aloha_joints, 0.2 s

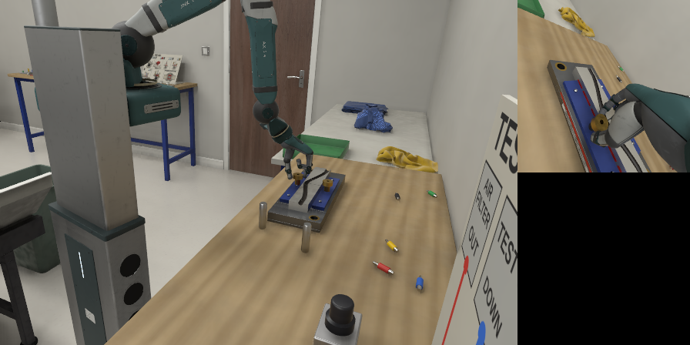R joints 47 52 123 -32 0, 391 -338 77, 0 0 -100, 68 -74 0, 21, tips 11 22 125, 19 71 125, 6 45 70. Torso joints 850. Base. Camera -550 -836 490, 77 53 -36, 58 -81 4
[0.828, 0.902, 2.147, -0.555, -0.001, 0.22, 0.011, 0.022, 0.125, 0.019, 0.071, 0.125, 0.006, 0.045, 0.070, 0.850, 0.000, 0.000, 0.000]

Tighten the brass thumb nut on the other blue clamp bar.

[0.828, 0.902, 2.146, -0.554, -0.001, 0.10, -0.004, 0.031, 0.124, 0.034, 0.063, 0.125, 0.006, 0.045, 0.069, 0.850, 0.000, 0.000, 0.000]
